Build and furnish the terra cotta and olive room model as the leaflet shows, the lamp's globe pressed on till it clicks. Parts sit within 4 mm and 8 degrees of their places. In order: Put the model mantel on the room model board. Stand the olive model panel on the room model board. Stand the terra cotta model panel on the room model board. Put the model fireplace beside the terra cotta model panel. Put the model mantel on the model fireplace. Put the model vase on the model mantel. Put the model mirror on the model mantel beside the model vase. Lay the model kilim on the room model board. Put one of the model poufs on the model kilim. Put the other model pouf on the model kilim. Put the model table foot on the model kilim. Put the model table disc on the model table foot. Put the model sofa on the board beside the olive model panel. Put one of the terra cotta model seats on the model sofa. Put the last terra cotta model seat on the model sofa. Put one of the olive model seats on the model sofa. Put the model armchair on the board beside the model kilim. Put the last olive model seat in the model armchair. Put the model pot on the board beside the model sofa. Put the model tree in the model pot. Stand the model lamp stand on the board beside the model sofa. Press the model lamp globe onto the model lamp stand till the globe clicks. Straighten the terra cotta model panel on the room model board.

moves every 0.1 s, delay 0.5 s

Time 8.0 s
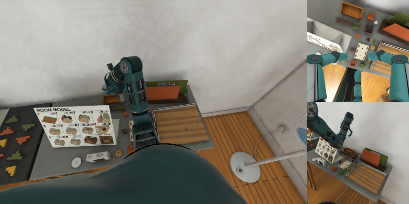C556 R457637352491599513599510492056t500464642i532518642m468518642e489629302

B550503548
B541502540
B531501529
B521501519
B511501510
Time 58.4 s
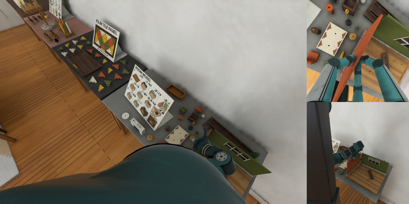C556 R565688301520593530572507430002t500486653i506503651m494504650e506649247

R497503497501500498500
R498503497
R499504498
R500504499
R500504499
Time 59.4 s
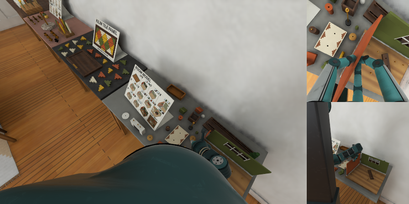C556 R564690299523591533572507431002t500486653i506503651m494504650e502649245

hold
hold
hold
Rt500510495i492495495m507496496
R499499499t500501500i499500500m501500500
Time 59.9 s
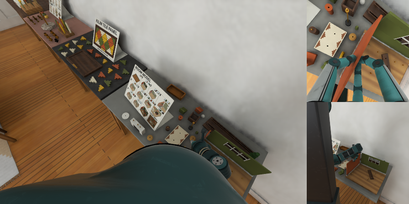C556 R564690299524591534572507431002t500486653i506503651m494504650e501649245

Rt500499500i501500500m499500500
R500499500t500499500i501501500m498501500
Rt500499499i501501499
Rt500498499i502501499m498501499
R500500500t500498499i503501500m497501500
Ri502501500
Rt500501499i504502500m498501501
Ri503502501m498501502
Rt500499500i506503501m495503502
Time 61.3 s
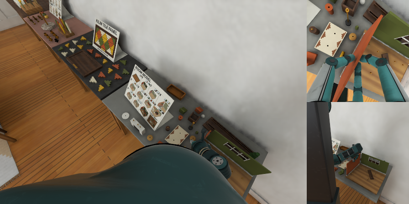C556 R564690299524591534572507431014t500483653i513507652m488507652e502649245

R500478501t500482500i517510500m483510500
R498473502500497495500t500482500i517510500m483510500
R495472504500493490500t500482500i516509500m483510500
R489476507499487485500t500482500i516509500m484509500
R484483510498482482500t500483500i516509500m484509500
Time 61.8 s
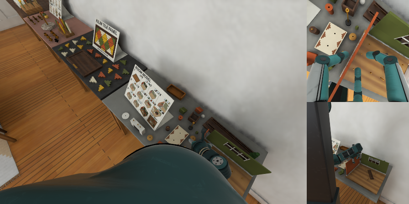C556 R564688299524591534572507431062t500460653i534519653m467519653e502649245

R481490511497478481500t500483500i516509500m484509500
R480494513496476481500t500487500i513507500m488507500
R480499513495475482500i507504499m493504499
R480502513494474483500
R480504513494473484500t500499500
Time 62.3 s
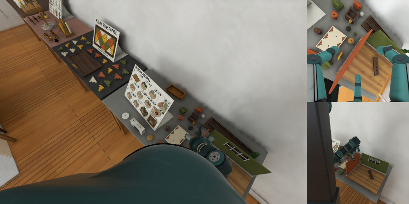C556 R560675302536585538583489445119t500431653i559534653m441534653e499649244

R480505514494473485500
R480505514494473486500
R480505513494473486500
R480505513495472486500
R481506514495472486500
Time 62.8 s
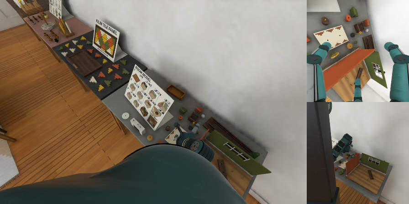C556 R549674310543576549589456491146t500418653i571541652m429541652e495649239

R481506514495472486500
R481505513495472486500
R481504513495472486500
R481504513495472486500
R482504514496472487500
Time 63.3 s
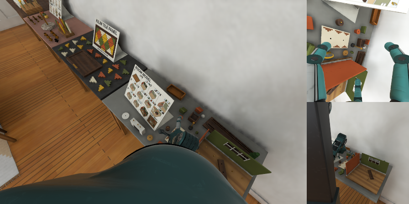C556 R538677318534571562566435539147t500418653i571541652m429541652e497648237

R482504514496472487500
R481503513496473486500
R480502513497472485500
R480503513497472485500
R480503513497473486500
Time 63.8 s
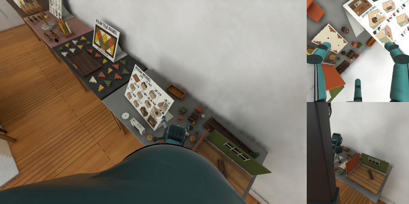C556 R527679326517570569517429568147t500418653i571541652m429541652e500649239

R479502513497472486500
R480501512497472485500
R480501511497473484500
R480501511497473484500
R480501511497473484500
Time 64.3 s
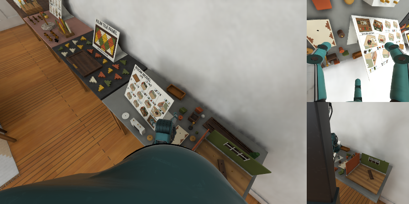C556 R516681333500573569461437567147t500418653i571541652m429541652e502649243

R480500511496474484500
R479499511496474483500
R479500511496474483500
R479501512496474483500
R479502512496474482500
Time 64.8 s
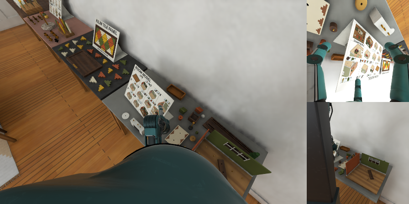C556 R504682339488579560416459537147t500418653i571541652m429541652e502649248

R479502510495475481500
R478502510495476481500
R479504509494478481500
R480506509493479482500
R482508508493481483500
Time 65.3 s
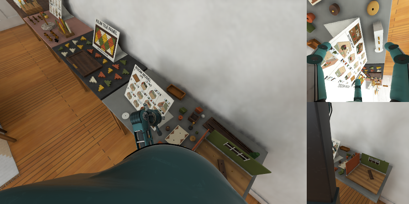C556 R493683345489588547401492492147t500418653i571541652m429541652e500648255

R485510506492484484500
R488513505491487486500
R491516504491489488500
R494518502493493491500
R496518501495496494500
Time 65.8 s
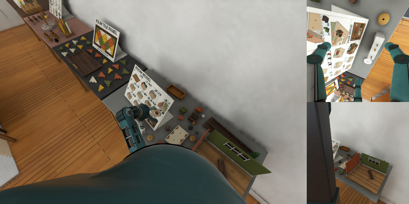C556 R483686350505594534415522451147t500418653i571541652m429541652e494647263

R498512500497498497500
R499504500
hold
hold
R502512500
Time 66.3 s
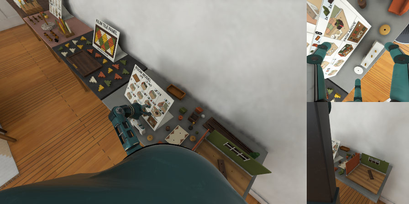C556 R478694351520596522431530434147t500418653i571541652m429541652e488644270

R503524500
R501529500
R499528501
R500523500
R501517500
R500509500
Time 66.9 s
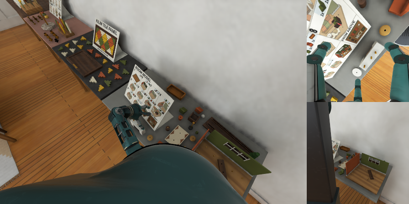C556 R479699351521596521432529433147t500418653i571541652m429541652e488644271

R500503500
hold
hold
R500500500t500506500i495497500m505497500
Rt500512500i490494500m510494500
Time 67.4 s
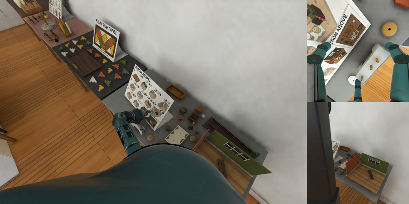C556 R479712351521596521432529433147t500418653i571541652m429541652e487643273

Rt500511500i490494500m511494500
R500499500t500508499i501501500m499500500
Rt500496500i494497502m506497502
Rt500503502i483490504m517490504
Rt500513503i470483503m529483503
R500499500t500522502i463479501m537479501
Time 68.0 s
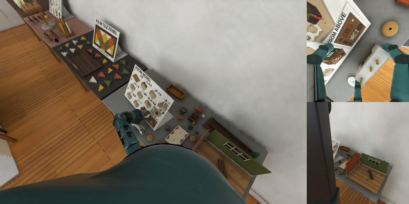C556 R479712351521596521431529433133t500428653i566538652m434538651e487643273

hold
hold
R500490500
R501478499
R504471493500501500500
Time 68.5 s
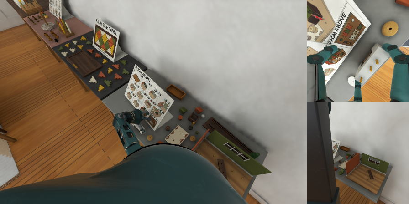C556 R479712351521596521432529433123t500441655i565538653m435538653e487643273

R509469485500503500500
R515467476501505500500t500499501i465480501m535480501
R520465469501506499500t500498501i466480501m534481501
R522463463501507499500t500498500i467481501m532481501
R524461461501508499500t500498500
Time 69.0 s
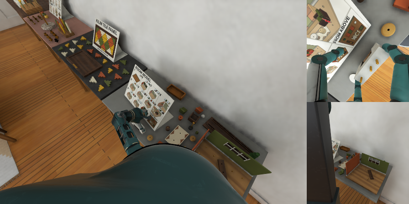C556 R480704350521596521431530434117t500450655i565538653m435537653e488644270

R524460461500509498500t500499500m533481501
R522460462500509498500
R521461466500508498500t500501500
R521463470500507499500t500502500i466480501m534480501
R519465472500506499500i465480501m535480501
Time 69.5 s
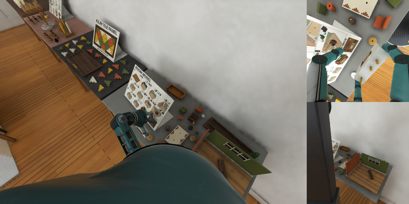C556 R490684333524595521424532443118t500448656i565538653m435537653e496648256

R516469476500505499500t500502500i464479501
R510482486
R503494496
hold
Ri465480501
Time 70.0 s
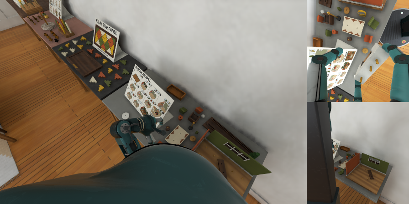C556 R501663314528594518418534454118t500448656i565538653m435537653e501649248

hold
Rt500499500m534480501
Ri466480501
Rm533481501
Rt500499500i467481501 B503500494
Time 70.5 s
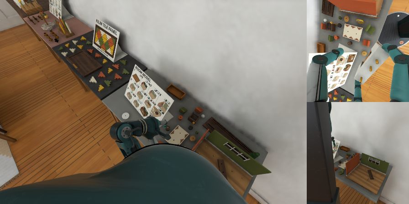C556 R504659311529594517417534456117t500450656i565538653m435537653e501649248

Rt500499500 B509500483
B516500468
R502501502 B523499454
R503501503 B529498442
Ri466481501 B533498435
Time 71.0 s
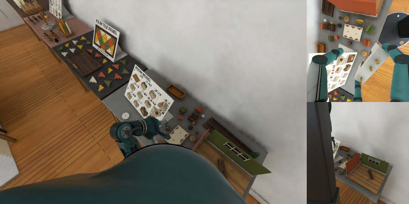C556 R504659311529594518417534456118t500449656i565538653m435537653e501649248

Rm534481501 B536498431
Ri466480501 B537497428
B536497427
Rt500501500 B535498432
Rm534480501 B532498441
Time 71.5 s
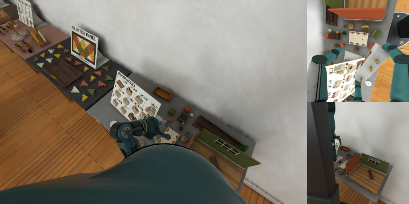C556 R504659311529594517417534456118t500448656i565538653m435537653e502649247

B527498449
B520499460
B513499475
B506499488
R498498497 B499500492
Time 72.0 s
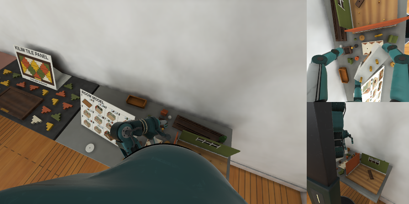C556 R504659311529594517417534456118t500449656i565538653m435537653e501649247

B491500483
B483500468
Rt500499500 B476500453
R501499497 B471501441
B467502431
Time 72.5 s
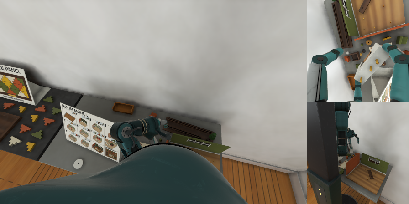C556 R504659311529594517417534456117t500449656i565538653m435537653e501649247

B464502427
B463502426
B463502425
B465502428
B468502435
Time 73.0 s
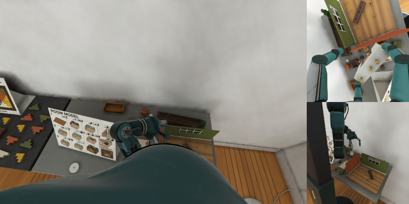C556 R504659311529594517417534456118t500448656i565538653m435537653e501649247

B474502446
Rt500501500 B480501458
B486501473
B493501487
R499500502
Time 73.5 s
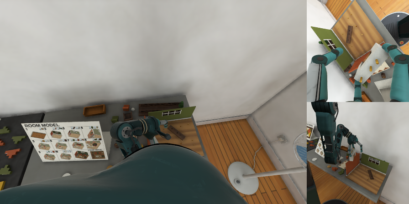C556 R504659311529594518417534456118t500448656i565538653m435537653e501649248

hold
hold
hold
hold
B500500500
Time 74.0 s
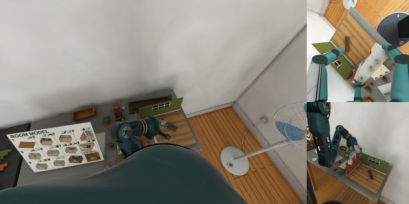C556 R504659311529594518417534456117t500449656i565538653m435537653e501649248

Rt500499500
hold
hold
R509511505500501500500
R518522510499503501500
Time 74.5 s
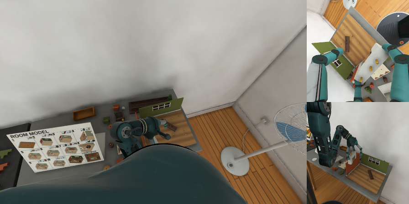C556 R504659311529594518417534456117t500449656i565538653m435537653e501649248

R525529514499505502500
R525534517499506502500
R513540520499507502500
R497542522499508503500t500501500
R481538520499508503500
